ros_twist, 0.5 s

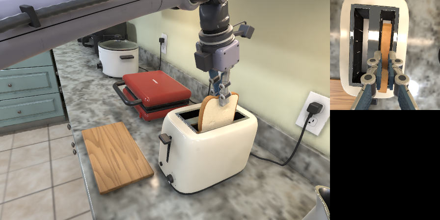R 488 -216 263, 27 -24 -93, -67 -74 0, 7. Camera 29 -194 470, 84 21 -50, 28 -96 6

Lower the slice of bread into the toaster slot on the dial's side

twist: {linear: {x: 0.001, y: -0.002, z: -0.085}, angular: {x: 0.03, y: 0.02, z: 0.00}}
gripper: {position: 0.008}
